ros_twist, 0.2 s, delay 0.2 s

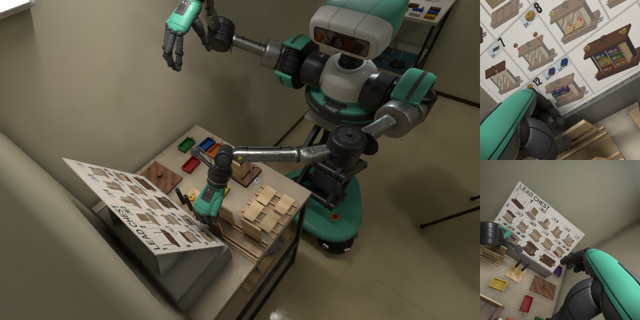R 472 -282 1299, 0 0 -100, 100 0 0, 96, tips 15 -12 123, 21 106 124, 4 106 125, -13 107 122, -28 104 102. L 690 -86 929, 0 0 -100, -99 -11 1, 8, tips 15 -30 124, 16 -63 125, 6 -43 74, -10 -40 66, -21 -39 59. Base. Camera 862 297 1672, -41 -48 -78, -67 74 -9

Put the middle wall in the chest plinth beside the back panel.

right_twist: {linear: {x: 0.000, y: 0.000, z: 0.000}, angular: {x: 0.00, y: 0.00, z: 0.00}}
right_gripper: {position: 0.096}
right_thumb: {thumb_x: 0.000, thumb_y: 0.000, thumb_z: 0.000}
right_index: {index_x: 0.000, index_y: 0.000, index_z: 0.000}
right_middle: {middle_x: 0.000, middle_y: 0.000, middle_z: 0.000}
right_ring: {ring_x: 0.000, ring_y: 0.000, ring_z: 0.000}
right_little: {little_x: 0.000, little_y: 0.000, little_z: 0.000}
left_twist: {linear: {x: 0.001, y: -0.001, z: -0.018}, angular: {x: 0.00, y: 0.00, z: 0.00}}
left_gripper: {position: 0.009}
left_thumb: {thumb_x: 0.000, thumb_y: 0.000, thumb_z: 0.000}
left_index: {index_x: 0.000, index_y: 0.000, index_z: 0.000}
left_middle: {middle_x: 0.000, middle_y: 0.000, middle_z: 0.000}
left_ring: {ring_x: 0.000, ring_y: 0.000, ring_z: 0.000}
left_little: {little_x: 0.000, little_y: 0.000, little_z: 0.000}
cmd_vel: {linear: {x: 0.000, y: 0.000}, angular: {z: 0.00}}
